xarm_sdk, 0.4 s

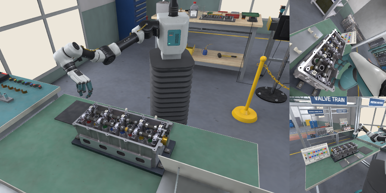R 498 -542 273, 21 -5 -98, 44 90 5, 30, tips 15 25 124, 24 69 125, 7 69 125, -10 40 66, -22 39 59. Base. Camera 1383 -236 853, -82 1 -57, 3 100 -3
arm.set_servo_cartesian([497.6, -541.6, 272.9, 177.3, 12.4, 153.6])
arm.set_gripper_position(262)
arm.move_thumb(15.1, 24.7, 124.2)
arm.move_index(23.9, 69.3, 125.3)
arm.move_middle(6.6, 69.1, 125.1)
arm.move_ring(-10.3, 40.1, 66.2)
arm.move_little(-21.6, 39.0, 59.3)
base.move(0.0, 0.0, 0.0)

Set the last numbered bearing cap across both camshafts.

finish()
